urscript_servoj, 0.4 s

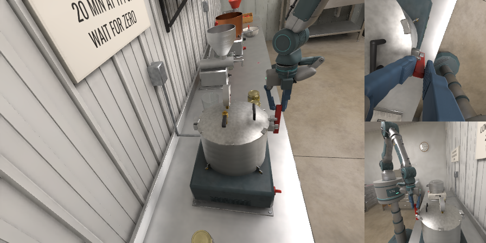R joints -5 49 106 1 25 -131, 555 47 371, 0 0 -100, -71 -71 0, 20. Torso joints 480. Camera 185 603 846, 74 -30 -61, -51 -84 -20
servoj([-0.0850, 0.8506, 1.8560, 0.0110, 0.4355, -2.2809])
rq_move(199)
set_torso([0.480])

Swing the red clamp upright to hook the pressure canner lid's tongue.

servoj([-0.0844, 0.8464, 1.8704, 0.0071, 0.4256, -2.2696])
rq_move(159)
